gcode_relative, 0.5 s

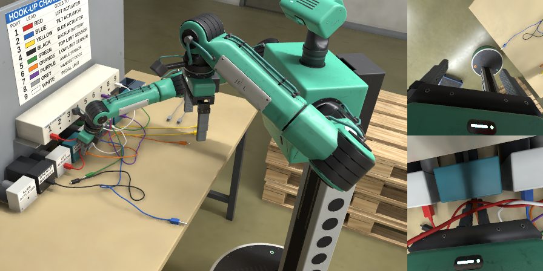R 746 -378 843, 27 -19 -94, -58 -81 0, 11. L 504 320 1404, 0 0 -100, 0 -100 0, 110. Base. Camera 753 1182 1968, -25 -79 -56, -96 25 8

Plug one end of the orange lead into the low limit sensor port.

T1 G91 G1 X-3.8 Y3.0 Z-0.9 A0.0 B0.0 C0.0 S0.0
T2 G91 G1 X1.3 Y-0.7 Z-0.3
